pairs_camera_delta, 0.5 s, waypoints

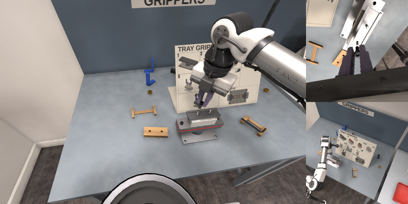R 168 -3 467, 0 68 74, 75 49 -45, 12. Base. Camera 527, 0 -68 -74

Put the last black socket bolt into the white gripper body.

position x=+91 y=-3 z=+12 rotation rx=-0.1 ry=+23.8 rz=+25.2 grip=-12 | base forward=+0 left=+0 turn_left=+0.0
